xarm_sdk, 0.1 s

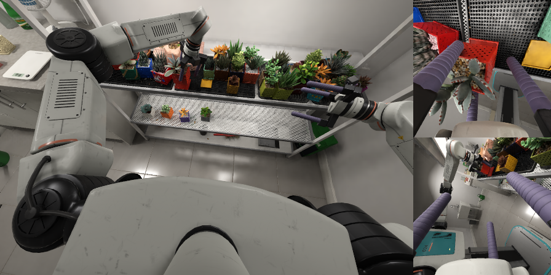R 505 -298 208, 37 91 -18, 85 -41 -33, 116. L 706 198 85, 1 34 -94, 24 -92 -33, 93. Camera 115 6 607, 41 6 -91, 13 -99 0
right.set_servo_cartesian([505.3, -298.2, 207.7, -119.2, -68.1, 5.4])
right.set_gripper_position(850)
left.set_servo_cartesian([706.3, 197.8, 84.8, -160.9, -5.3, 12.6])
left.set_gripper_position(678)

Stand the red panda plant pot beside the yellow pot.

right.set_servo_cartesian([505.3, -298.2, 207.7, -119.3, -68.1, 5.5])
left.set_servo_cartesian([706.2, 197.6, 85.7, -160.8, -5.3, 12.6])
left.set_gripper_position(610)
